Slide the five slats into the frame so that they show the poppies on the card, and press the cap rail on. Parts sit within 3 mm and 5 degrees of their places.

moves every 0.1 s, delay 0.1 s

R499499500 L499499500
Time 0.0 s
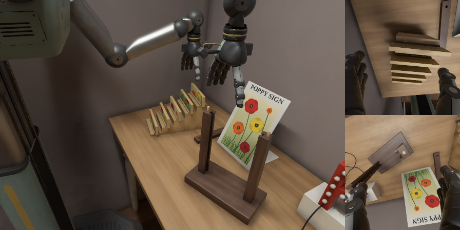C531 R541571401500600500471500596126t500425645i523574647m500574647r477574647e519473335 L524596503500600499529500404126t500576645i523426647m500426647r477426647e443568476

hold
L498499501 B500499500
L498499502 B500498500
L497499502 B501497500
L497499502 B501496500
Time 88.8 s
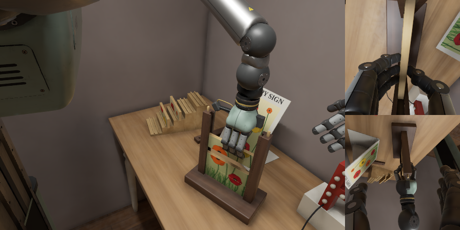C531 R589567354449579535443500418126t500425645i523574647m500574647r477574647e550479295 L550608379500600500568500574007t500514645i523490647m500490647r477490647e513495429

L499505501
L499505500
L499504501
L499504501e502500495
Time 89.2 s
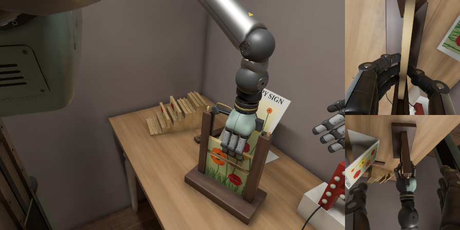C531 R589567354449579535443500418126t500425645i523574647m500574647r477574647e550479295 L550611379500600500567500574007t500514645i523490647m500490647r477490647e513497428

L498505501e503503495
L498505501
L498504501
L499503501
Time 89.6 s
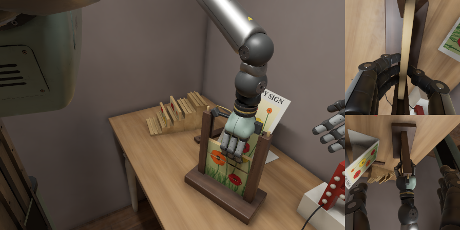C531 R589567354449579535443500418126t500425645i523574647m500574647r477574647e550479295 L550614380500600500567500574007t500514645i523490647m500490647r477490647e513497428

L499502501
L499502500
hold
L499499501
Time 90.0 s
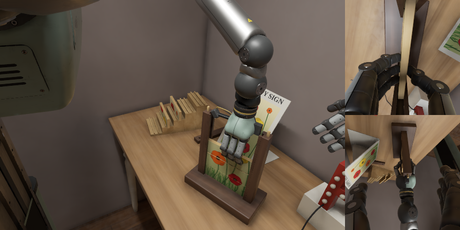C531 R589567354449579535443500418126t500425645i523574647m500574647r477574647e550479295 L550614380500600500567500574007t500514645i523490647m500490647r477490647e513498427

hold
hold
Li500508497
hold
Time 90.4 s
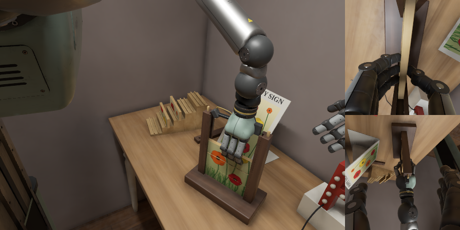C531 R589567354449579535443500418126t500425645i523574647m500574647r477574647e550479295 L550614380500600500568500574007t500514645i523490647m500490647r477489647e513498427

hold
Lt500489495i500506497m500505498r500505498
L498500501t500496498i500502499m500502499r500502499
Lt500501500i500499500m500499500r500499500
hold
Lt500501500i500499500m500499500r500499500
Lt500501500i500499500m500499500r500499500
Lt500503500i500497500m500497500r500497500
Lt500507500i500492500m500493500r500492500
Lt500508500i500490500m500491500r500491500
